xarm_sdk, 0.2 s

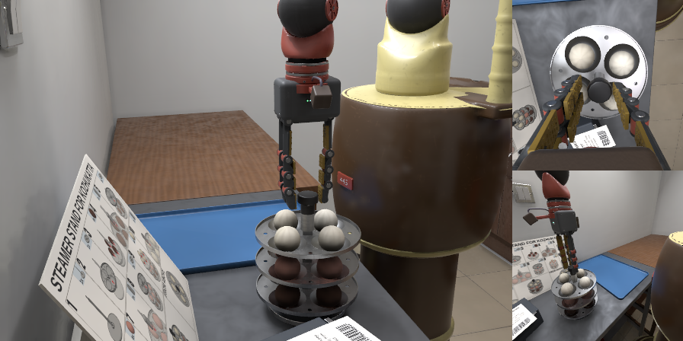R 438 253 209, -1 0 -100, -98 21 1, 42. Camera 800 912 490, -37 -88 -31, -92 39 -2
arm.set_servo_cartesian([438.1, 253.1, 209.1, 179.6, -0.3, -102.1])
arm.set_gripper_position(273)

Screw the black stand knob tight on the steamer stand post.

arm.set_servo_cartesian([439.1, 253.5, 228.0, 179.8, -0.3, -102.1])
arm.set_gripper_position(450)
